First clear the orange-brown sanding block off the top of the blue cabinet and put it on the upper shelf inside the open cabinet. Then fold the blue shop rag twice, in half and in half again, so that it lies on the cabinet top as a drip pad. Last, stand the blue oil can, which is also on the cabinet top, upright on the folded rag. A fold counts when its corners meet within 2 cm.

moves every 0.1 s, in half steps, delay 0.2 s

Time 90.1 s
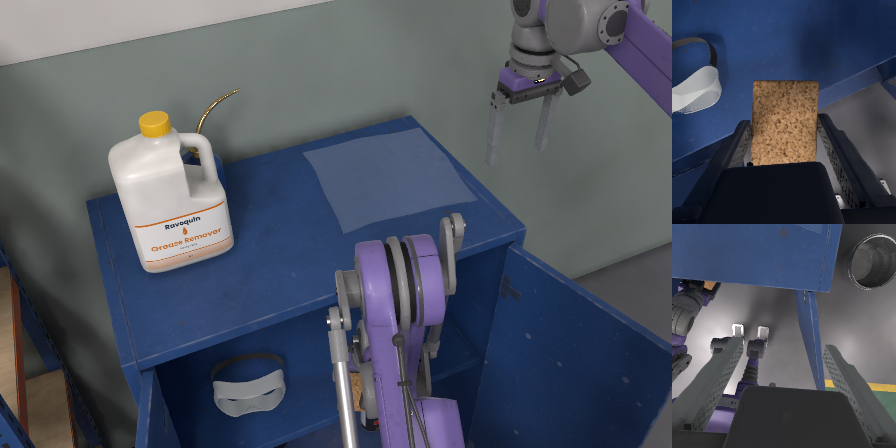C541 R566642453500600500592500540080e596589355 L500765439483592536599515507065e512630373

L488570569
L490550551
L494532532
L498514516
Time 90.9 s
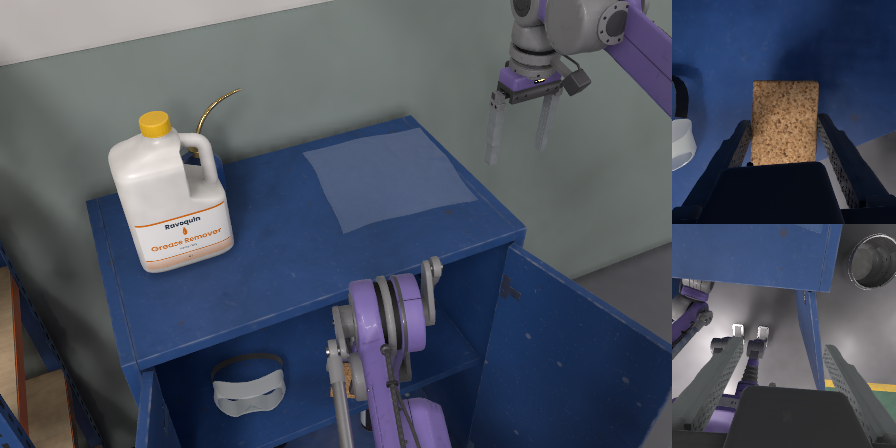C541 R566642453500600500592500540080e596589355 L497784459484592537599515507065e511651381

L495510507500500498500
L492520515498500496500
L487530523499500494500
L487536527501500494500
L489534521500500496500
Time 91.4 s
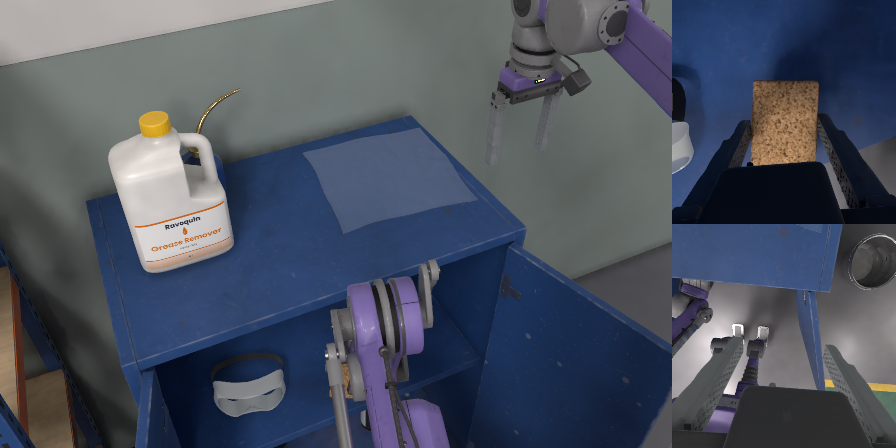C541 R566642453500600500592500540080e596589355 L496787460485592536599514507065e510653381

L492528515500500498500
L495520509
L497514506
hold
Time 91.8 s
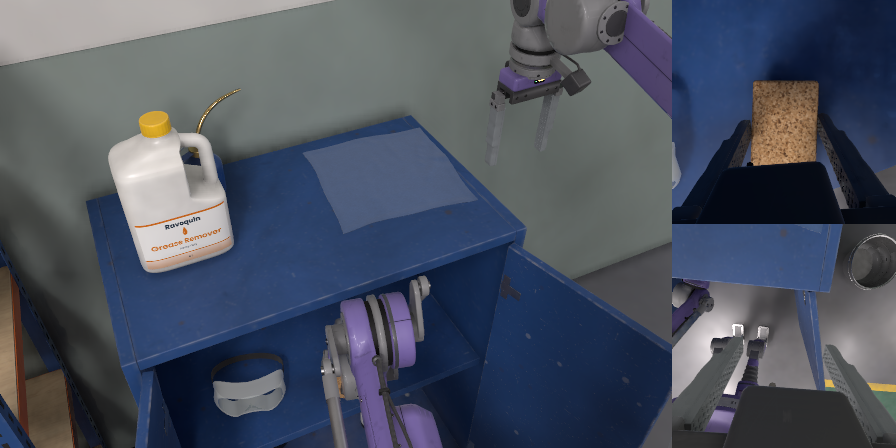C541 R566642453500600500592500540080e596589355 L494794465488592536599510507065e509662382

L500502502
hold
hold
L500500500500500500515
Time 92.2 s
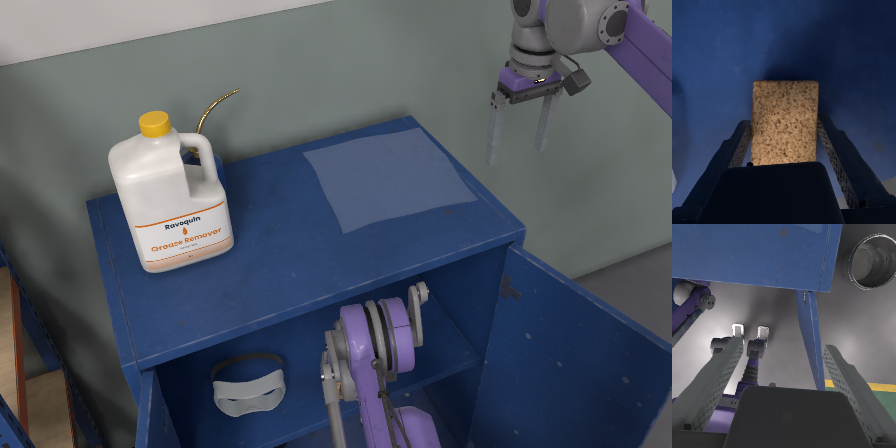C541 R566642453500600500592500540080e596589355 L493796466488592536599510507065e508664383

hold
hold
hold
hold
hold
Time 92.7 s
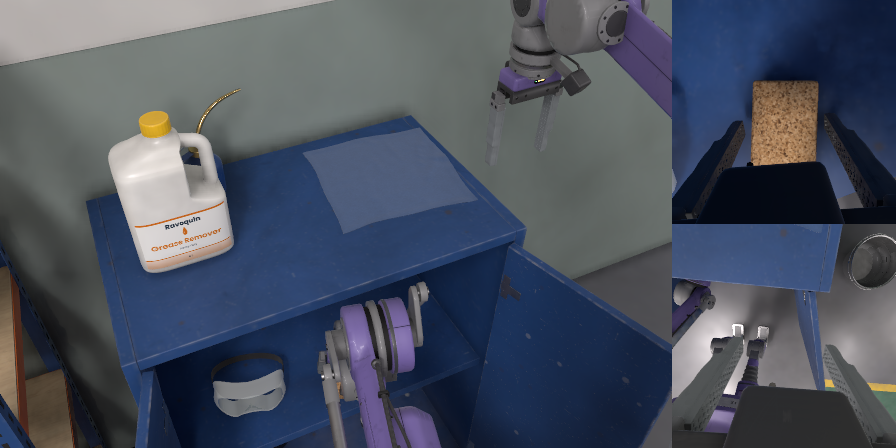C541 R566642453500600500592500540080e596589355 L493796466488592536599510507080e508664383

L500496498
L503484492
L506466485
L512446471
L519432456
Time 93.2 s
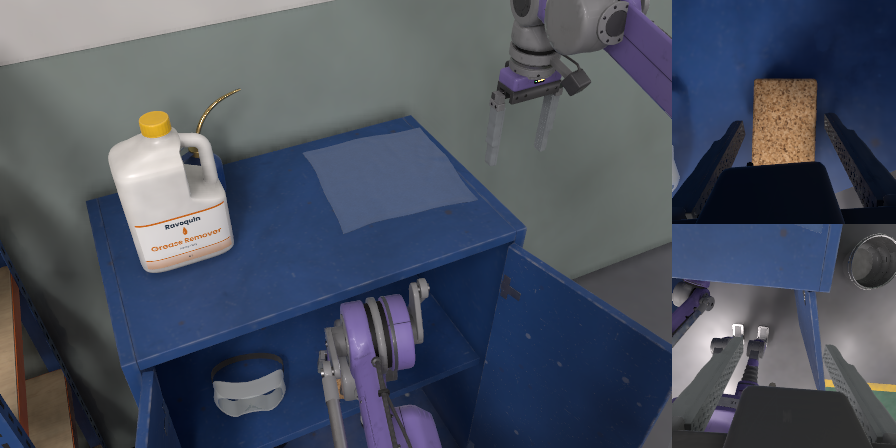C541 R566642453500600500592500540080e596589355 L494794465488592536599510507080e508663382

L531424439
L539424428
L544424421
L546424415
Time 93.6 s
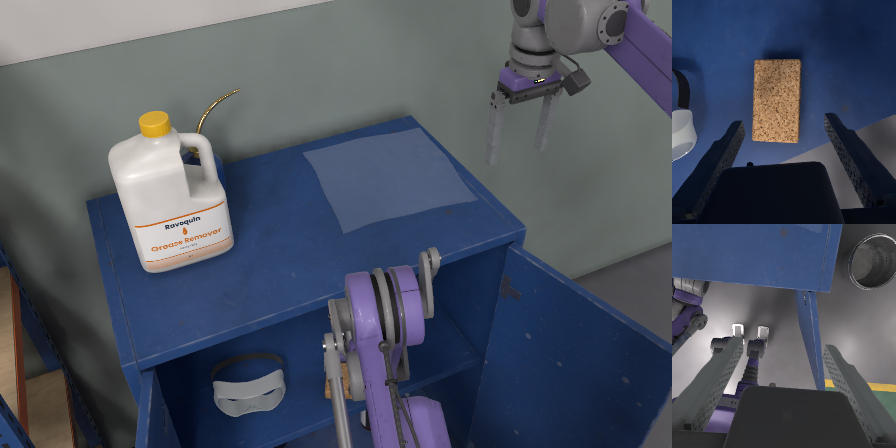C541 R566642453500600500592500540080e596589355 L499778454488592536599511507080e510646379

L546424415
L544422421498502500500
L538414436496508500500
R500502502500498500500 L530404449496514502460
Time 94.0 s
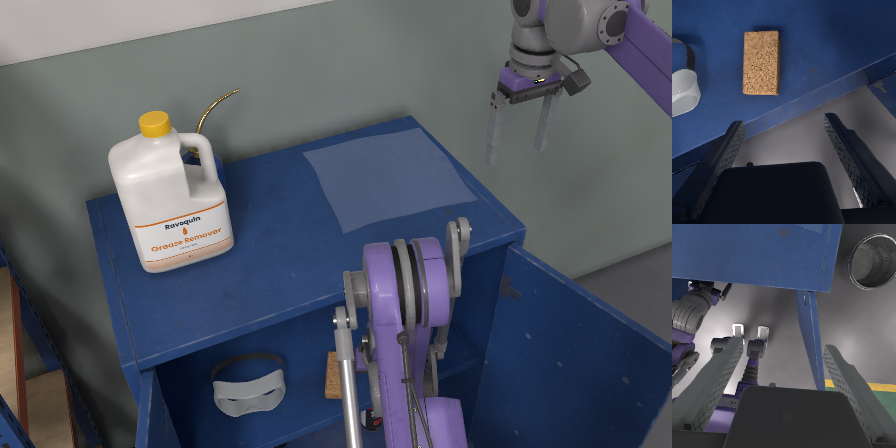C541 R566642453500600500592500540080e596589355 L510759433488592536599511506080e516621367

R499508506500492500500 L522392464494522501460
R498514514500484500500 L517384478492528503460
R497526524500470500500 L514382486492530503460
R498538534502458500460 L513380490492530503470
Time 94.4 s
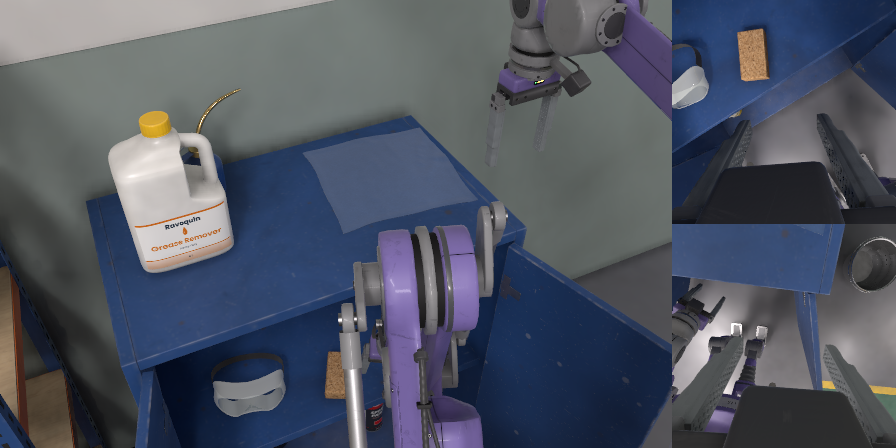C541 R565643454500600500590500544080e596589355 L515739425491594534599512493058e518606353

R497546540502450500460 L511380495489534505500
R497548544502446498460 L508380503489540505500
R497550546500444498460 L500382516487548505500
R495550546500444500468 L495384526485554506500
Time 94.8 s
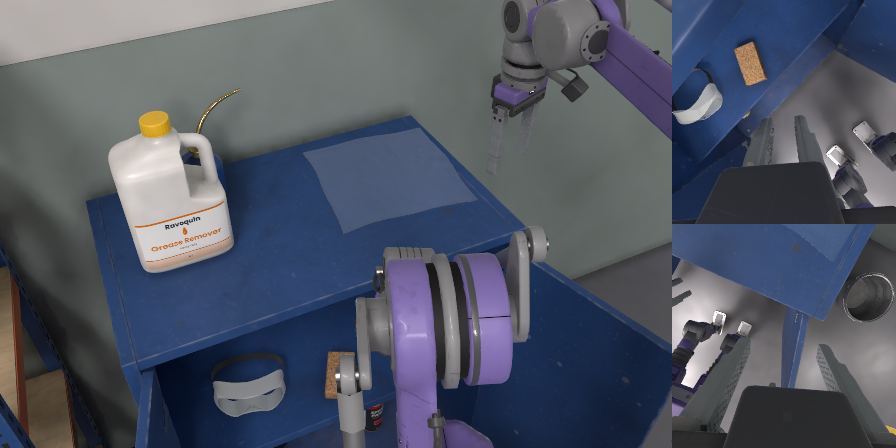C541 R565651461500600501570500571059e594591360 L518712423496596528594513468020e518592329

R495550546502444500500 L489396539485554506500
R497550546502444500500 L484410552485552506500
R497550546502444500500 L473436573485548506500
R497552546502444500500 L465462594487542507500
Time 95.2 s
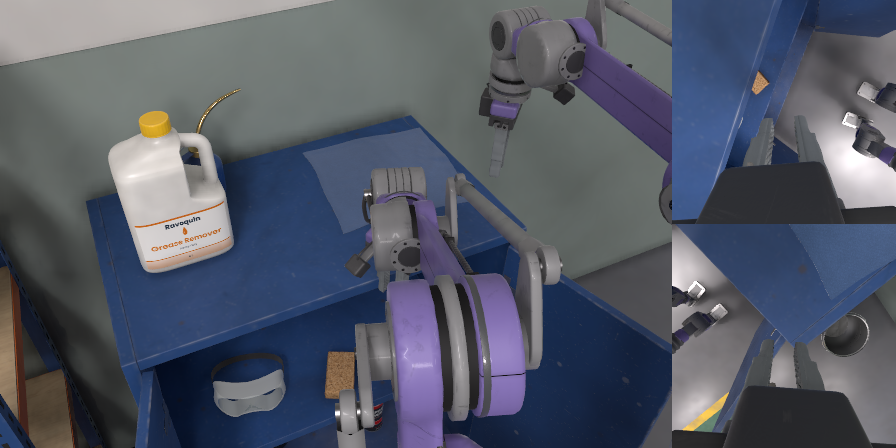C541 R564663471500600501534499594020e592595369 L517688429501598517574511433020e518589321

R497552546502444498500 L459482608489538505500
R497550544500444498500 L456494612492534503500
R493550541500452500500 L457506606492530503500
R491552541502462500500 L463516594494524503500
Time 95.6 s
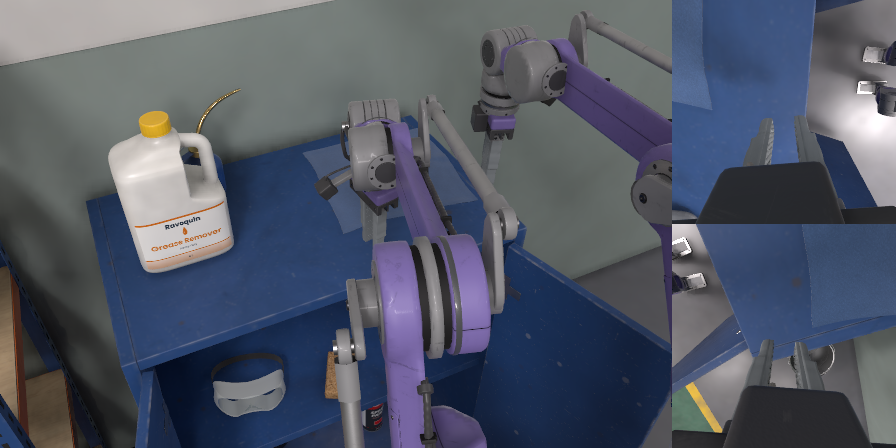C541 R563674481500600502492498600020e590600378 L509681449501600507549506413020e516597339

R490550537502476500500 L469528575498516504500
R488544531500488500500 L475536553500510502500
R491532523 L486532533
R494522515500498500500 L492522517
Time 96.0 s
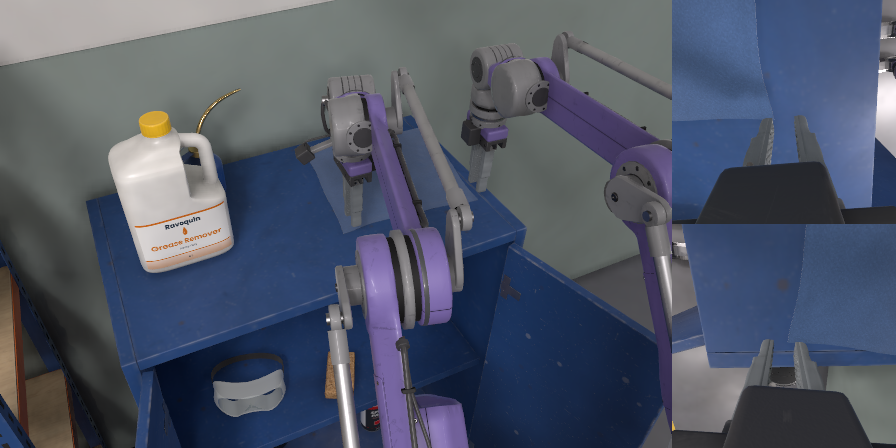C541 R561686491499600502467498594020e587609389 L501686469500600502534502406020e513618364

R497512506 L497510508
hold
L500500500
hold
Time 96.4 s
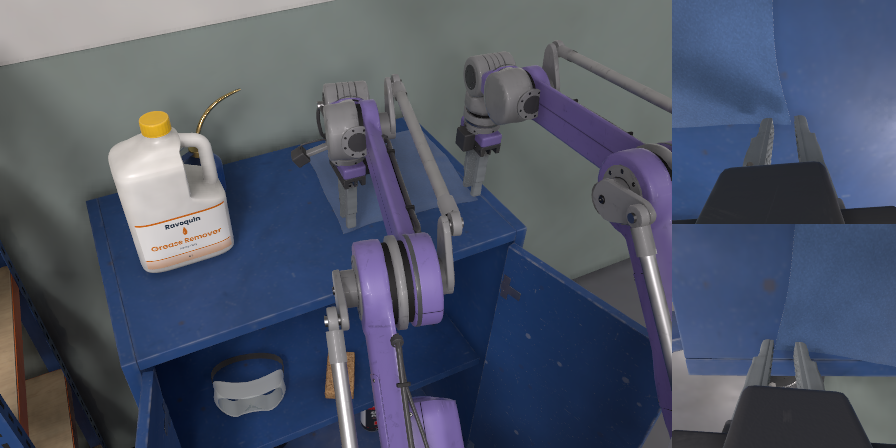C541 R560689493499600502466498594020e587611392 L500689471500600503533502406020e512621367

L500502500
R500508500 L500510500
R500518500502502500500 L502520500500502500500
R500522498 L502524502
R500522498500502500500 L502522502
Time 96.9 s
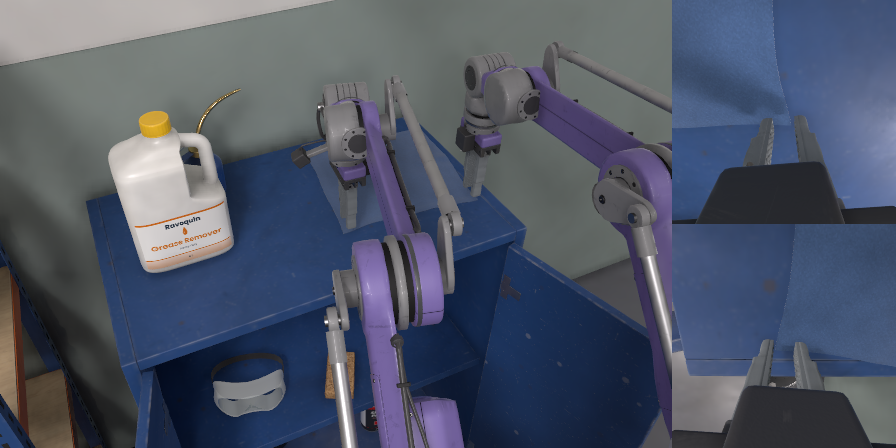C541 R560690493499600502466498594020e587611392 L500691471500600503533503406020e512621367

L500512502500500502500
R498504500 L500504500
hold
R500500500
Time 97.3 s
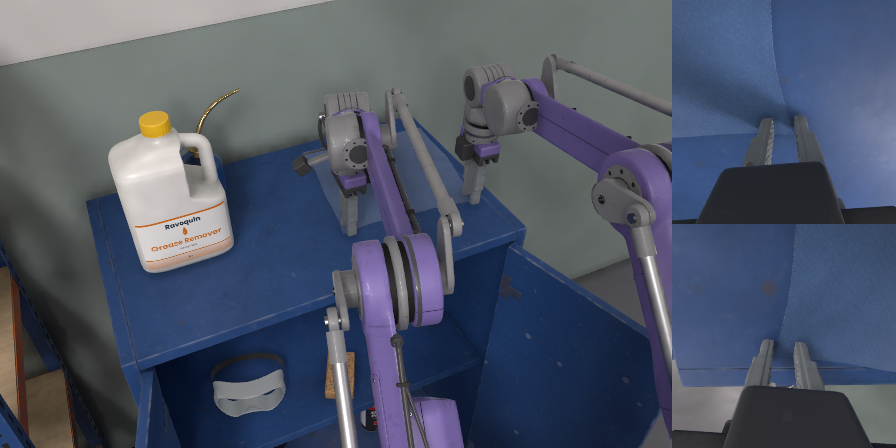C541 R560694492499600503468497595020e587611392 L500694472499600503532503405020e512622367

hold
R502502500 L500502502
R500504500 L500504500
L500506500
R500502500 L500506500
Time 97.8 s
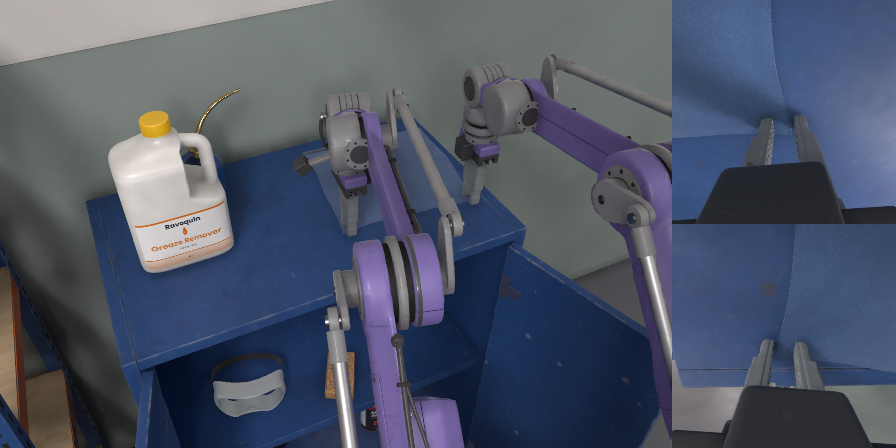C541 R560694492499600503468497595020e587611392 L500694472499600503532503405020e512622367

R500502500
R500502502500500500493 L500506502498500500493
R498502504 L498504504
R497502506500500500488 L497504506500500500491
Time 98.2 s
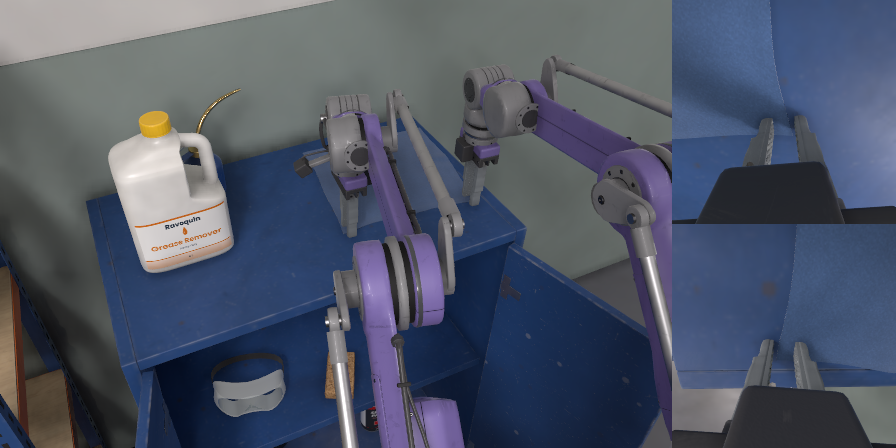C541 R560695492499600503468497595020e587611392 L500695472499600503532503405021e512622367

R497500508 L497506508
R497502508500500500495 L497506508
R499504510 L497504510
R499504510 L497506510
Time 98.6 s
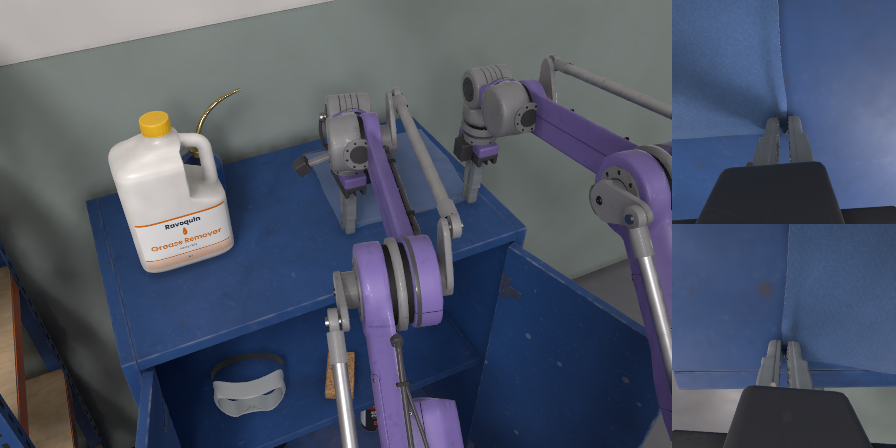C541 R560695493499600503468497595006e586612393 L500695473499600503532503405008e512623368

R499506506 L497506506
hold
hold
hold
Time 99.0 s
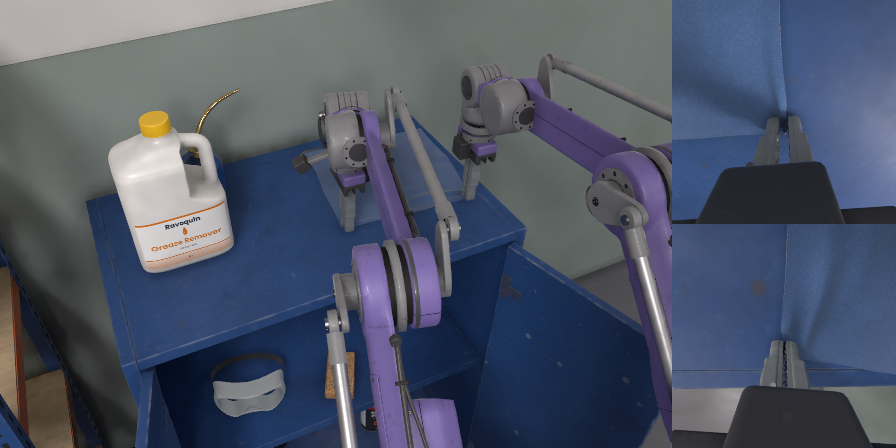C541 R559695494499600503468497595002e586613394 L499695474499600503532503405008e512625369

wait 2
L500500502500500500512
L498496502
L498490500
L500486498
L503488494498502498500
L503494492
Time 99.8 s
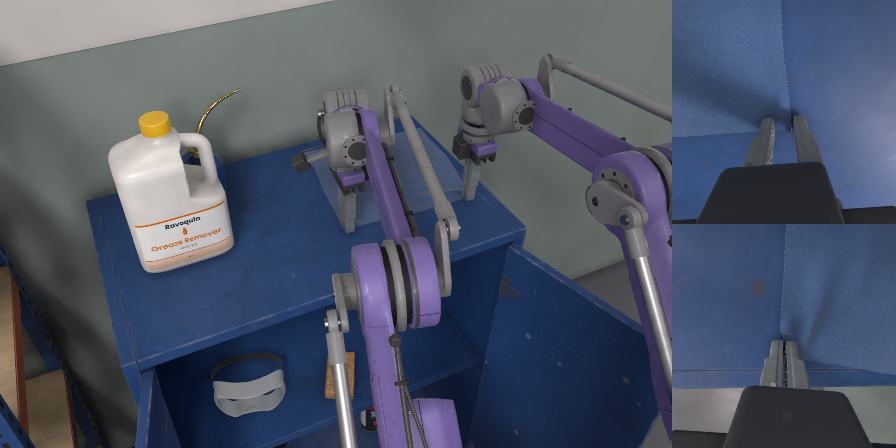C541 R559695495499600503468497595002e586613394 L499694474499600503532503405020e512625369

hold
L500500500
hold
hold
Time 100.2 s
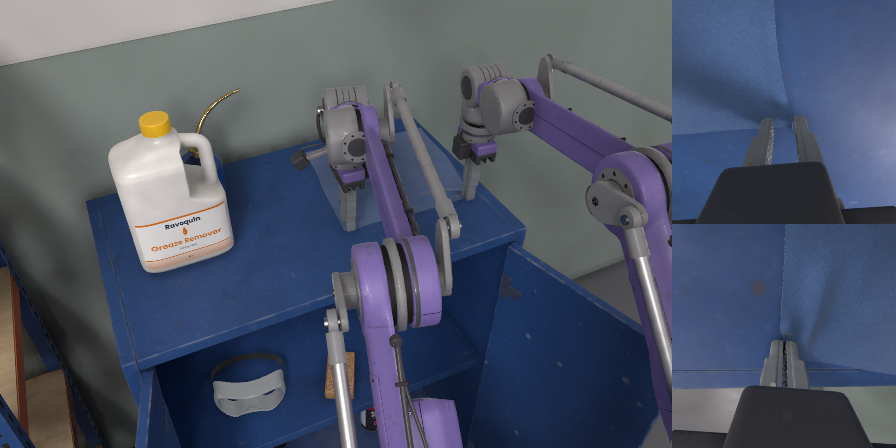C541 R559695495499600503468497595002e586613394 L500692472500600502532502405020e512623368

L502504500
L504508500
L506510501502500502500
L506510503
hold
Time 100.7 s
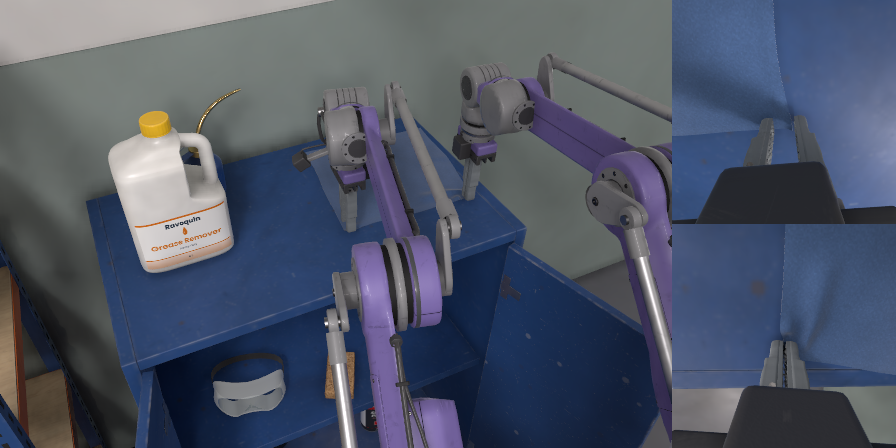C541 R559695495499600503468497595002e586613394 L500693472500600502531502405020e512623368

hold
hold
L500502500
L500504500
L500504500
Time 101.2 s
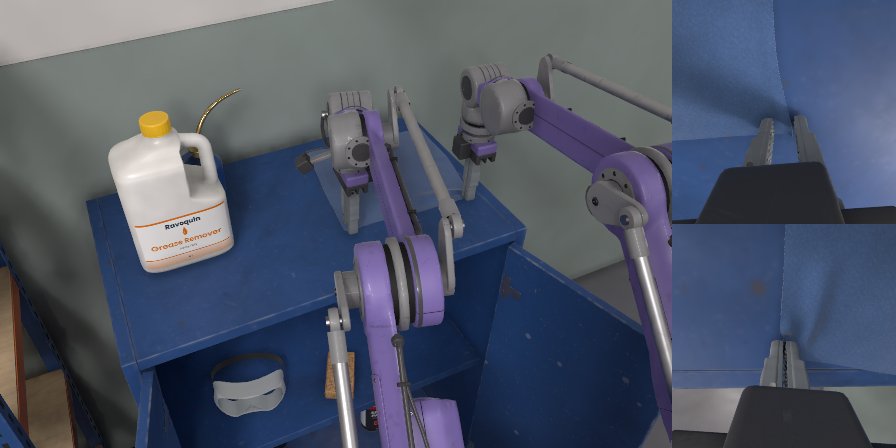C541 R559695495499600503468497595002e586613394 L501694472499600503531503405020e513623368

L500506502
hold
hold
L500502502500500500493
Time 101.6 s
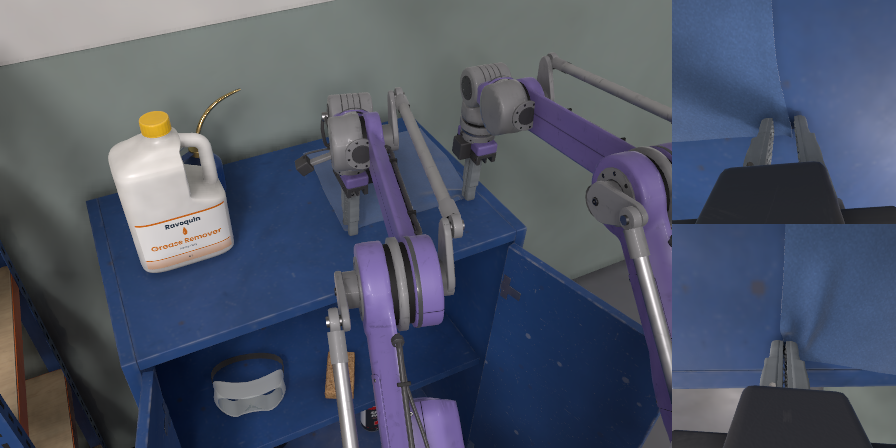C541 R559695495499600503468497595002e586613394 L501695473499600503531503405020e513623368

L500502504
L499502508500500500490
L497504510
L497504510500500500495
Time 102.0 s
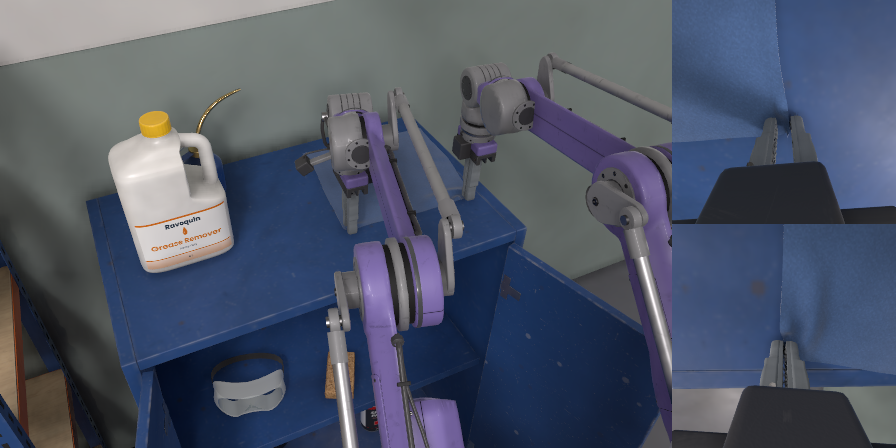C541 R559695495499600503468497595002e586613394 L501695473499600503531503405007e513624368

L497504508
L497506506
hold
hold
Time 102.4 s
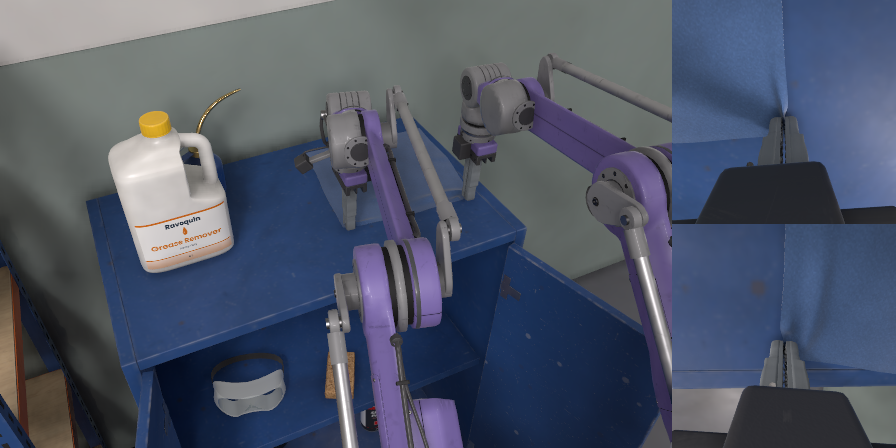C541 R559695495499600503468497595002e586613394 L500695474499600503531503405002e513625370

hold
R500502502 L498504504
R497490506e498484504 L497490506e500486504
R497470508e497460506 L497470508e497456506
R497452506502500500500e497436506 L497454508e495428505
R498452504e498430504 L497454506500500500500e496420503
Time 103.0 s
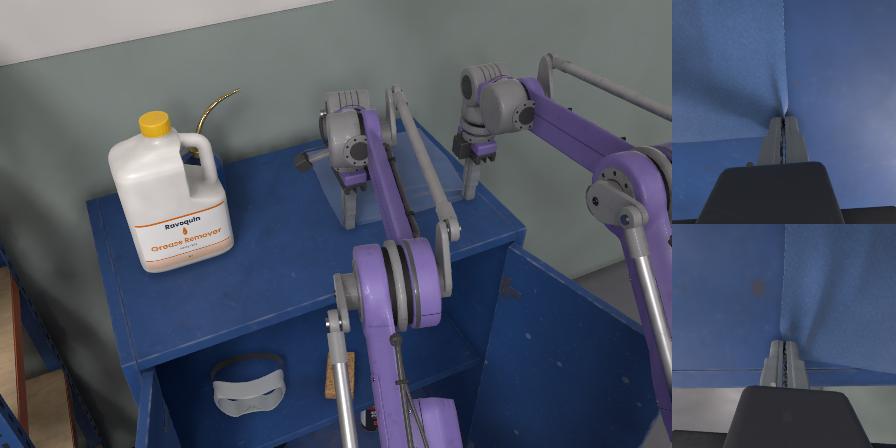C541 R559694495499600503468497595002e586613394 L500694475499600503531503405002e512625370

R500460500e497434508 L500460500e496420503
R502476496e497444510 L503476494e496428503
R505498491496500500500e497468506 L503496490498500500500e498460502
L503508492
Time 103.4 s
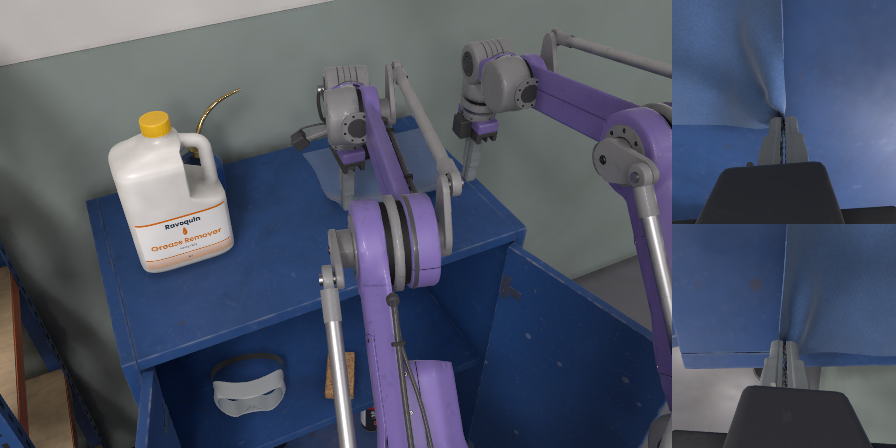C541 R559683496499600504468496595002e585598395 L499683476499600504532504405002e511609371

hold
L502492496500500500500
hold
R498500504
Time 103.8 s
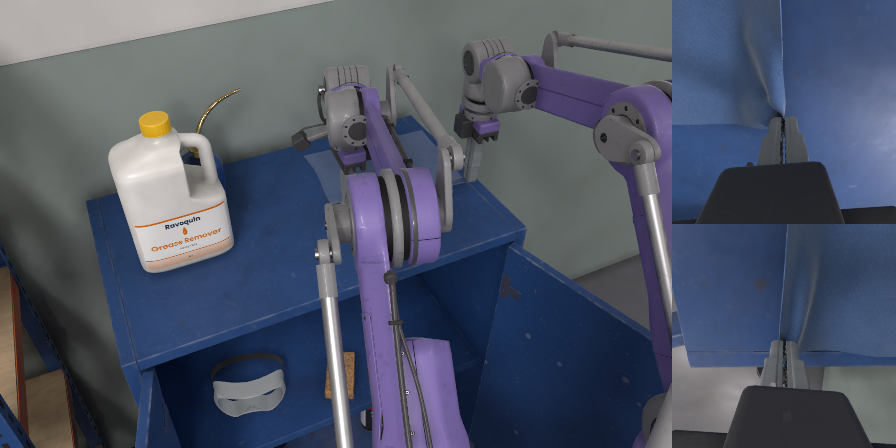C541 R560683494499600502468497595002e585594396 L500683475499600503532503405002e511604371

hold
R500498498 L500498498
R501486490504500500500 L503484488502498500500
R502470484506498501500 L506470481506498503500
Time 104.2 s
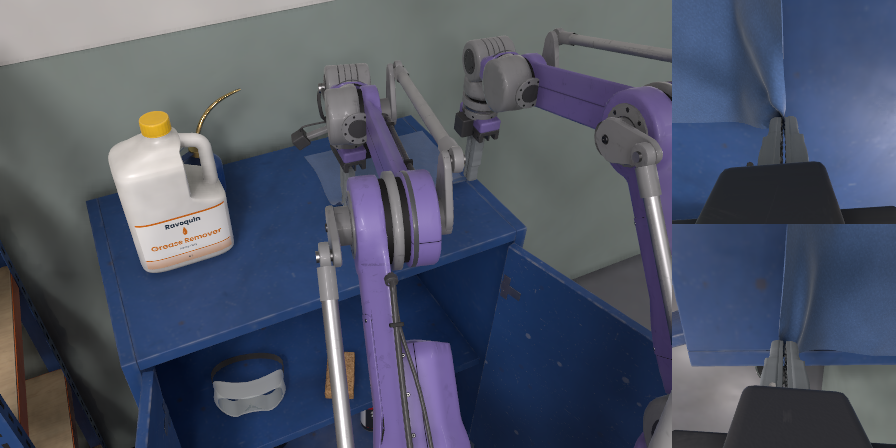C541 R559683495499600502468497595002e585594396 L500683475499600503532503405002e511604371

R503448472510496503500 L508446465510496503500
R505430460514496504500 L512428451512494503500
R506416452515496506500 L513416443513494506500
R504412450515494506500 L513412441515494506500
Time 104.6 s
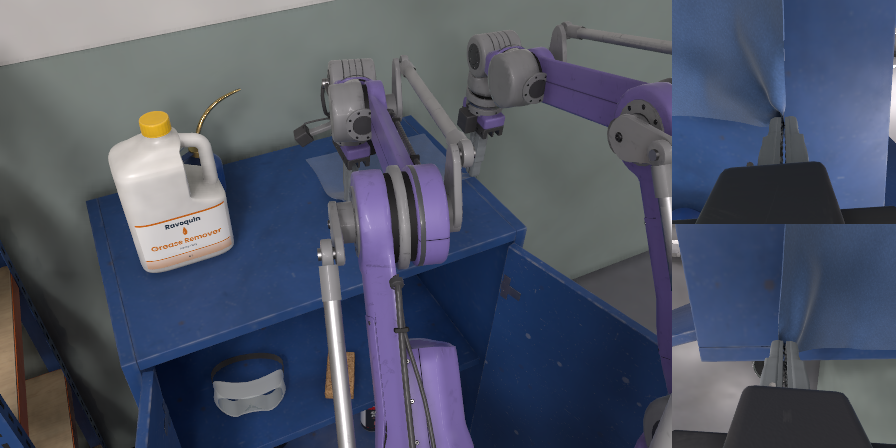C541 R560675490497600508466492594002e588586385 L501675469497600508534508406002e513592360

R505412454513496506500 L514412447513496506500
R505414460513496506500 L511414455511496505500
R506418468511496505500 L510416465511496505500
R505418474512498503500 L510416469512498503500
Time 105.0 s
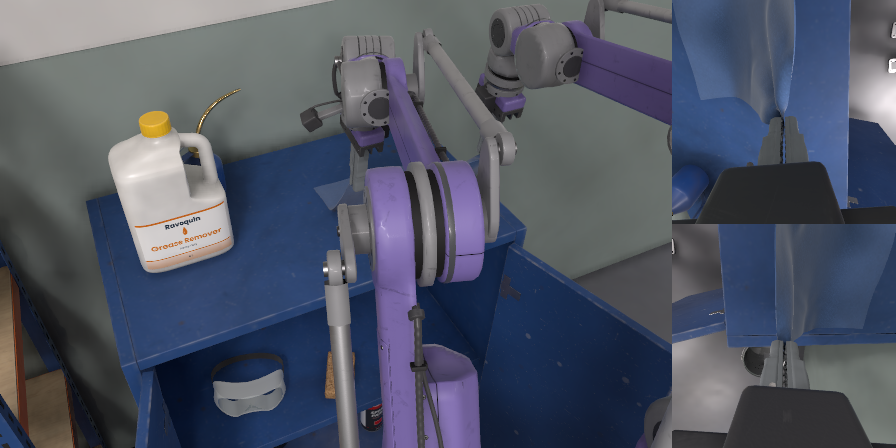C541 R561655480493598519464480591002e592577367 L504655457492598518537520409002e515581341

R507418477512498503500 L509418473512498503500
R507418477509498505500 L507418475511498505500
R507418477509498505500 L507418475509498505500
R507422479510498503500 L507422475510498503500
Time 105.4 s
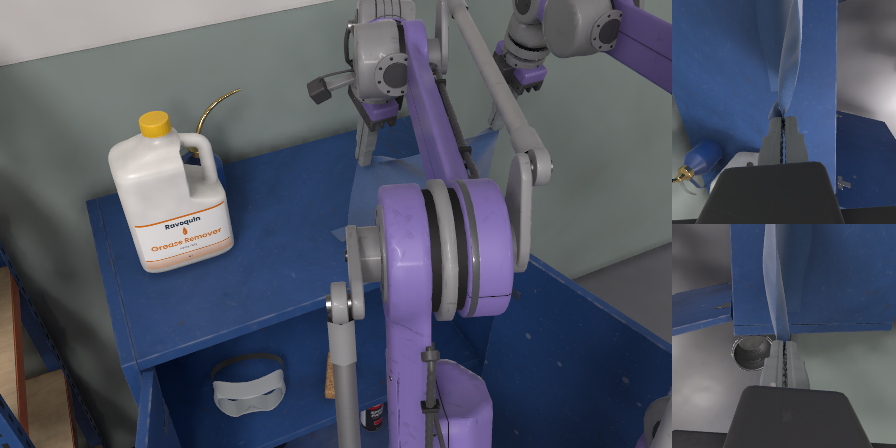C541 R562639475490596526462472588002e595575358 L506639451489596525538527412002e516577331

R504440484510500503500 L506438483510500503500
R499462494508500503500 L501462492508500503500
R495494509 L495496507
R489524523502500502500 L489524521
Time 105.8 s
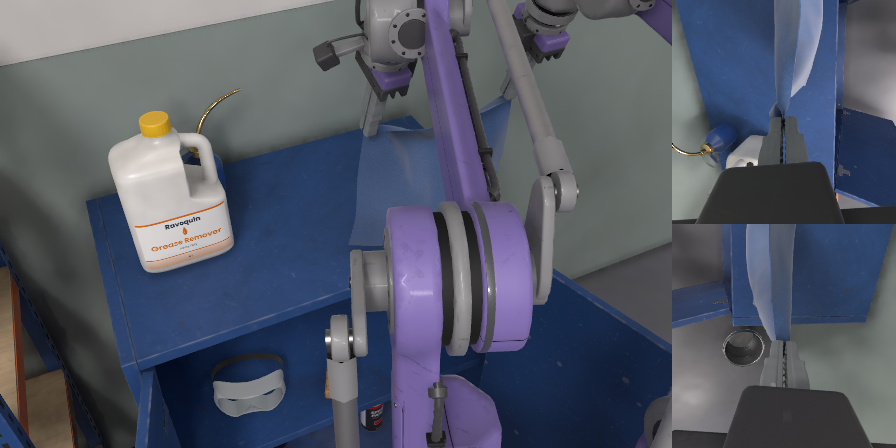C541 R563622470486593534463464585002e597573349 L508622446486593533538536415002e517575322

R484538534 L486536535500500502500
R483536542 L483538542
R480534548 L478536548
R478536552 L475534553
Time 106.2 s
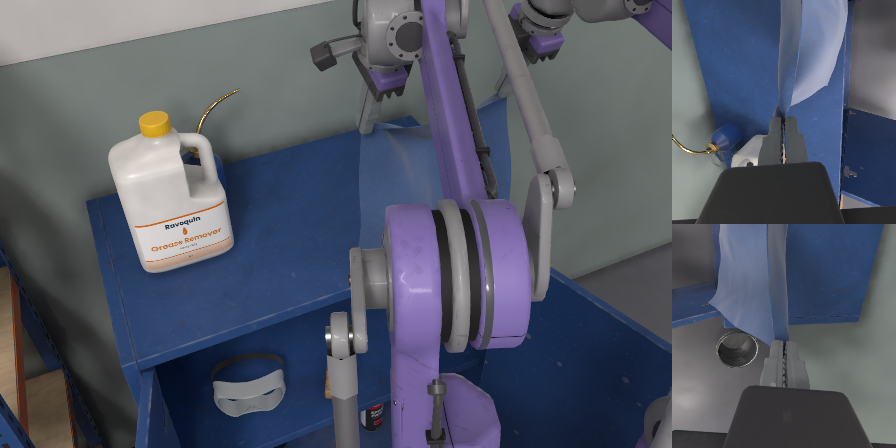C541 R561627475485593535463462585002e596574354 L505627451485593534537537415002e517576327

R475542555 L475542555502500500500
R475550557502500500500 L475552555
R475560557504500500500 L475560555504500500500
R475568557504500502500 L475568557
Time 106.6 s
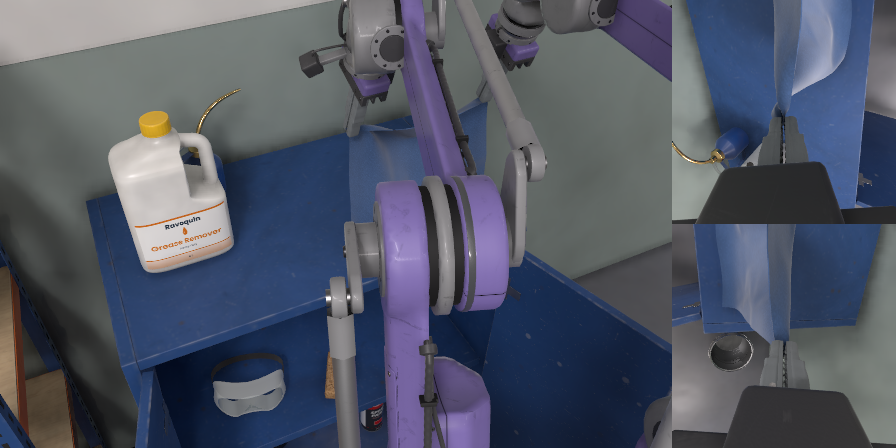C541 R557634485485593535463462585002e593576363 L501634461485593534537537415002e516578336

R475572557504500502500 L475572557504500502500
R475572557 L475572557504500502500
R478570552504500500500 L476570551504500502500
R481568544506500503500 L479568544504500502500
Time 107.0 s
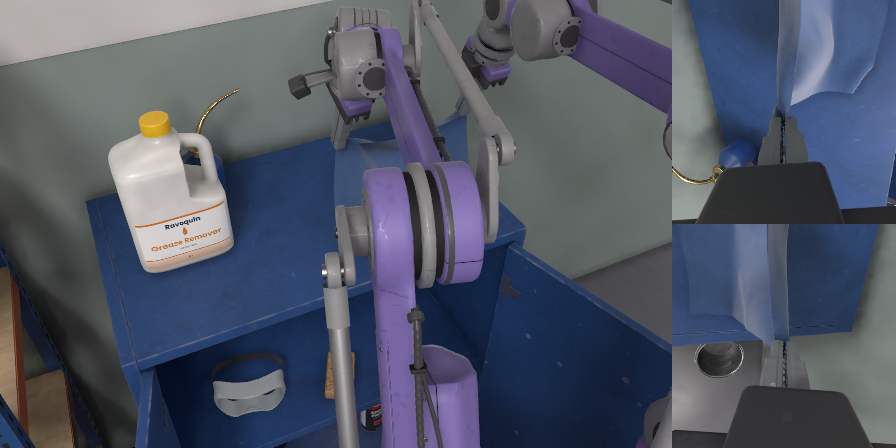C541 R551649498484592537464460584002e590581375 L495649474484592536537539416002e514584348

R492558517506500503500 L492558517506500503500
R505548489506500503500 L505548489508500503500
R519536460508500503500 L519536460508500503500
R525532443510500503500 L527532441508500503500
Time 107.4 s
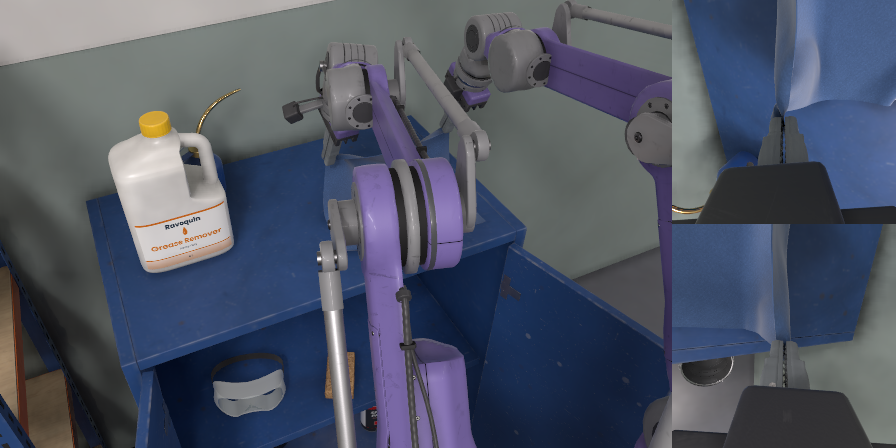C541 R547664507483590540464457583002e587586384 L491664482483591539537542417002e513589356

R527534439510498503500 L528532437510500503500
R527538441509498505500 L525536441509500505500
R525542447509500505500 L525542447509500505500
R522544450509500505500 L524544451511500505500
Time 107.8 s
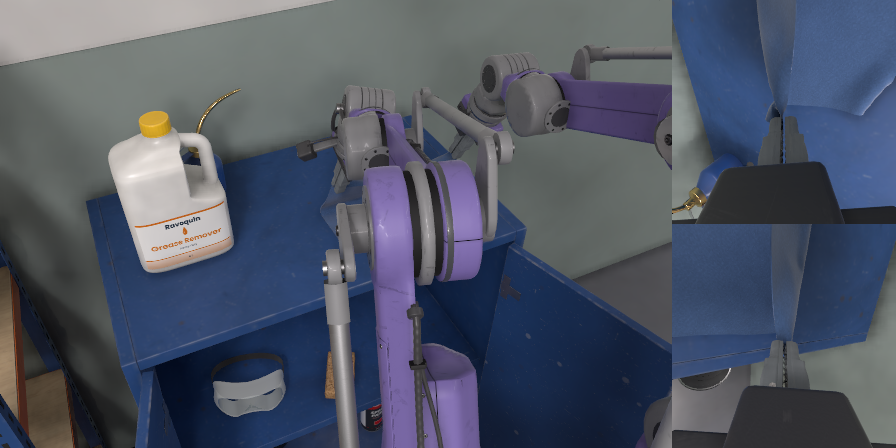C541 R552672496481587546465450579002e590581375 L496672471480587545535549420002e515583346

R520544454510500503500 L521544456510500503500
R517540462510500503500 L517540462508498503500
R513530473506500503500 L511532473506500503500
R508520483502500502500 L508520483504500502500
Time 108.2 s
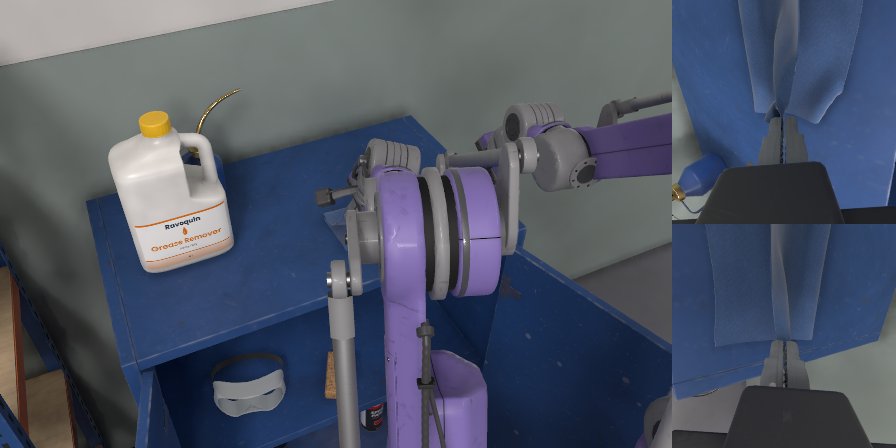C541 R557681485477582553467443575002e592578369 L501681460477582552533557425002e516580340

R503510492 L503510492
hold
hold
hold
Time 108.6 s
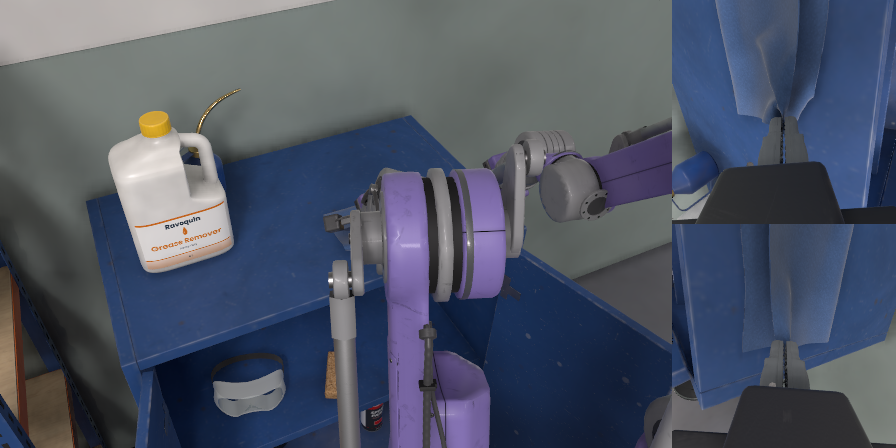C541 R559686481476580555468440573002e592578368 L503686456475580555532560427002e517580339

R497488506498500498500 L497488506498500498500
R494474513496500498500 L494472513494500497500
R489452525492500497500 L489452525490500497500
R486434533489500495500 L486436533489502495500
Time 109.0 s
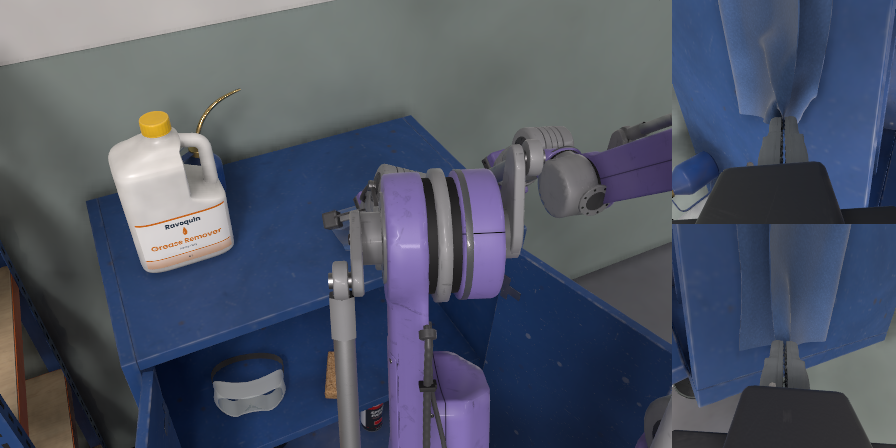C541 R558684482477581554467441574002e592578368 L503684457476581554533559426002e517580339

R484424534485500494500 L484424534487502494500
R486418531487500494500 L486418531487500494500
R492412519489500495500 L492412519489500495500
R497408506491500495500 L497408506491500495500
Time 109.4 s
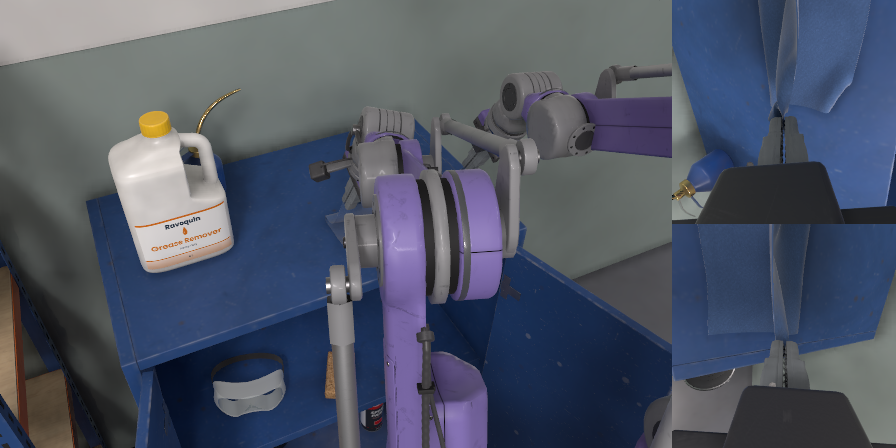C541 R555667489481587545465451580002e592577367 L499667465480587544535549420002e516580339

R502406496490500497500 L502406496491500495500
R505406491492500497500 L503406490490500497500
R505408489492500497500 L505408489492500497500
R506412485494500497500 L508410487494500497500
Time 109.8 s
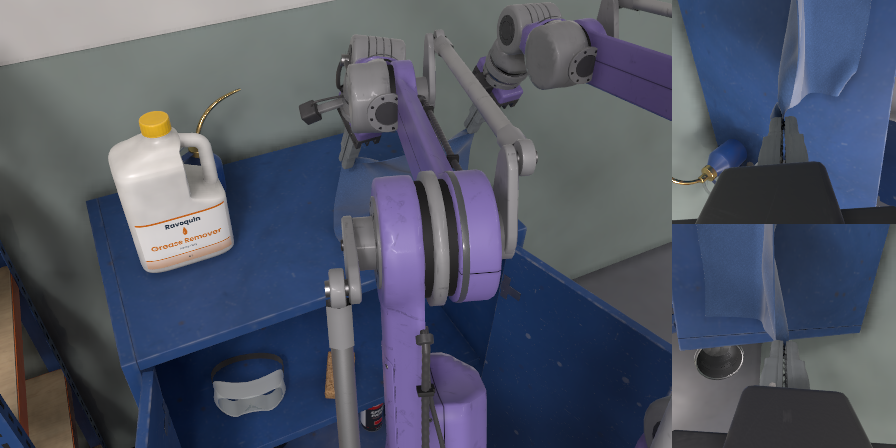C541 R555649489483591539463458583001e593577366 L499649465483591538537542417002e515579338

R508416481496500498500 L508416481
R511422477 L509424477
R513434471 L512434471500500500500
R516446464 L516446466
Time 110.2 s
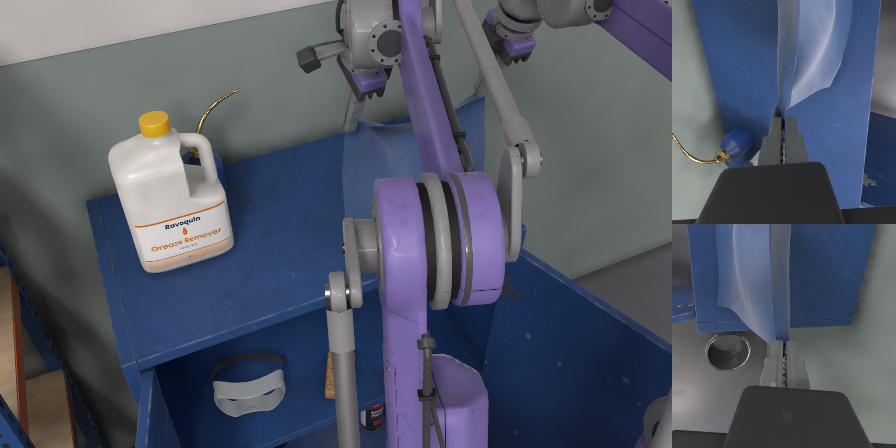C541 R557630485485593535462462585001e593576364 L501630461485593535537538415002e516579336

R519464456 L521464456
R522482448 L522482448
R523494444 L523494444
R523500446 L523498446
